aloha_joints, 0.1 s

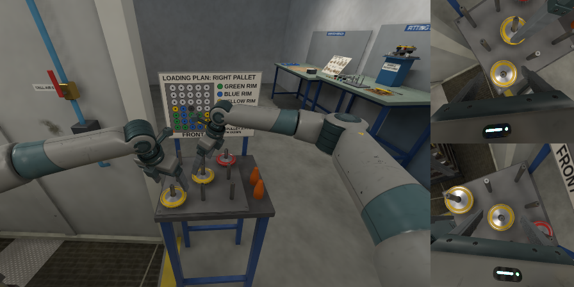R joints 91 34 -90 90 87 -71 9, 726 -131 92, 23 25 -94, 74 -68 0, 108. L joints 91 23 -89 104 76 -77 46, 641 1 92, 28 -20 -94, -59 -81 0, 109. Torso joints 660. Base. Camera 144 -25 559, 82 -23 -53, -27 -96 0
[1.580, 0.410, -1.552, 1.815, 1.331, -1.343, 0.797, 0.85, 1.586, 0.597, -1.564, 1.567, 1.525, -1.242, 0.150, 0.85, 0.660, 0.000, 0.000, 0.000]

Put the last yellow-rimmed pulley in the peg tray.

[1.517, 0.410, -1.608, 1.814, 1.248, -1.278, 0.815, 0.85, 1.524, 0.599, -1.605, 1.568, 1.468, -1.164, 0.158, 0.85, 0.662, 0.000, 0.000, -0.001]
